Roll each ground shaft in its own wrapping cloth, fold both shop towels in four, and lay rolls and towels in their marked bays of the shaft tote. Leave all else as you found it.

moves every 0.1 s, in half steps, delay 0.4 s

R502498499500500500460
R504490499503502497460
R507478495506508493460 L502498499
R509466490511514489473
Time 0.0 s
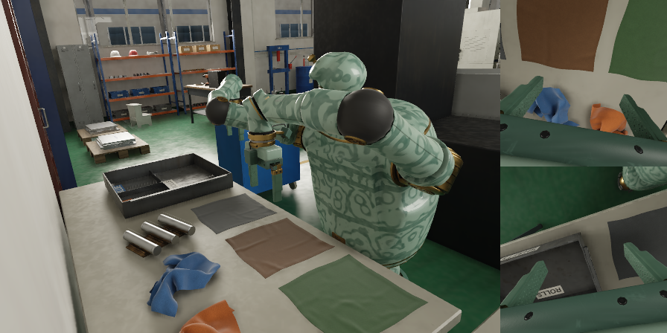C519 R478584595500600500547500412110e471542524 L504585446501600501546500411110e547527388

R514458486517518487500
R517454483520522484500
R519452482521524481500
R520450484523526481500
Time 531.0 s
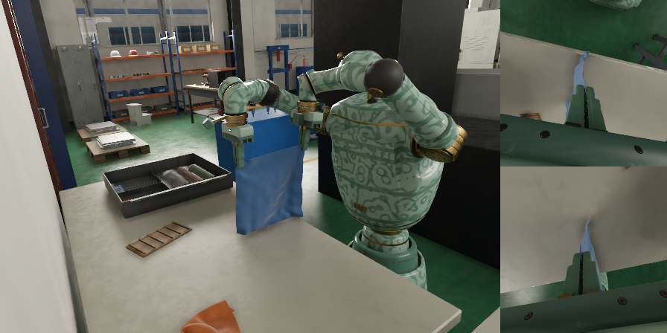C519 R487581485499600501446499584002e511534553 L540580519488599494553501415002e582519460

R523524465495500498500 L523522465
R522524468 L522524468497500497500
R522526468497500499500 L522526468
R522524468497500499500 L523526465497500499500
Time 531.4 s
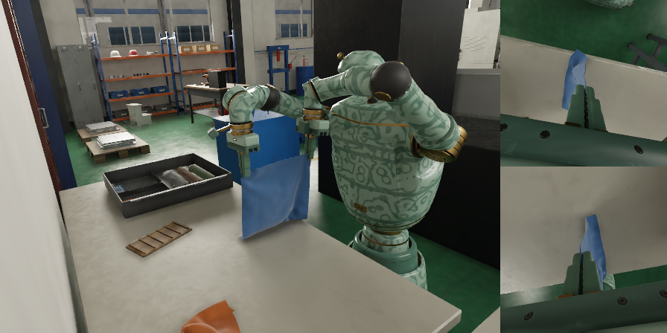C519 R491586478501600499446502584002e512537548 L544586512490599492553499415002e584520454

R522524468 L524526467e509518469
R524524467497500499500 L523526470497500499500
R522526468497500499500 L520526469497498497500
R522526468 L522524468
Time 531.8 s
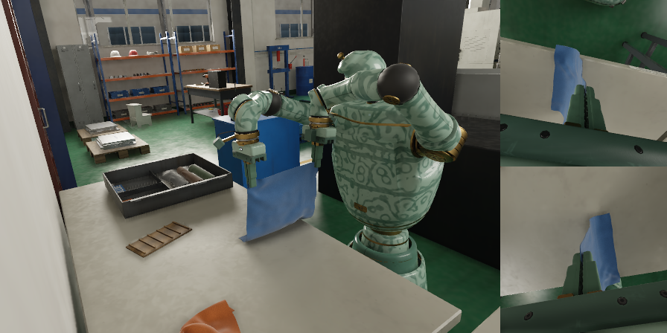C519 R496592471503600496446504584002e514541543 L549591505491599490553496416002e586522448

R522526468496500500500 L522524468497500499500
R523526465 L523526465497500499500
R525526465497500499500 L525526465
R526526462497498499500 L527526464497500499500
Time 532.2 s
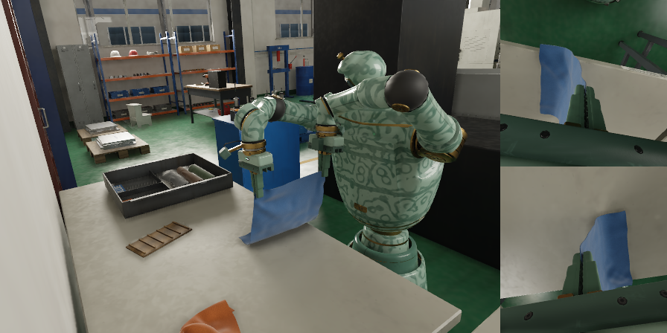C519 R500597464504600495446506584002e516546537 L553597498492599488554495416002e588525442

R526526462497500499500 L525526465497500497500
R522528468497500499500 L522528468
R518530474496500500500 L518530474497500499500
R511534483496500500500 L513532484496498500500
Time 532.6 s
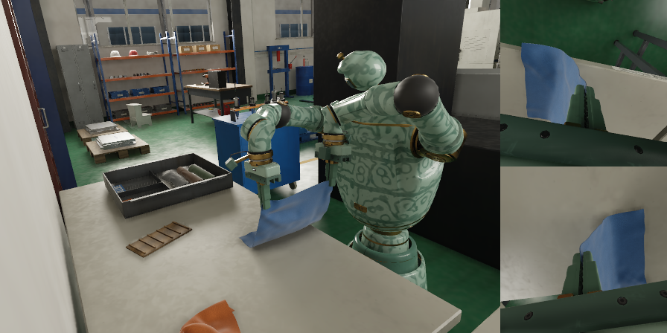C519 R505603457504600493446508584002e521550531 L558602490493599487554493416002e592528435

R505534492495500498500 L504534494495498498500e480524499
R500534500 L501534502495500498500e474522506
R497530503497500497500 L497532503497500497500
R498526505497500497500 L498524505497500499500
